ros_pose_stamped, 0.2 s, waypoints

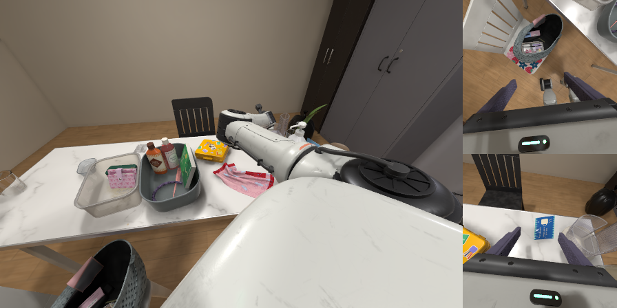R 486 -783 830, 50 -53 -69, -73 -68 -1, 101. L 420 170 1043, 0 0 -100, 0 -100 0, 128. Camera 121 -69 1311, 46 -62 -63, -80 -59 0
right_pose: {position: {x: 0.4862, y: -0.7831, z: 0.8296}, orientation: {x: 0.842, y: -0.365, z: 0.365, w: 0.155}}
right_gripper: {position: 0.1010}
left_pose: {position: {x: 0.4202, y: 0.1700, z: 1.0427}, orientation: {x: 1.000, y: 0.001, z: 0.001, w: 0.001}}
left_gripper: {position: 0.1280}

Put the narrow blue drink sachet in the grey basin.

right_pose: {position: {x: 0.4975, y: -0.8116, z: 0.8061}, orientation: {x: 0.830, y: -0.367, z: 0.384, w: 0.170}}
left_pose: {position: {x: 0.4204, y: 0.1700, z: 1.0426}, orientation: {x: 1.000, y: 0.001, z: 0.000, w: 0.000}}
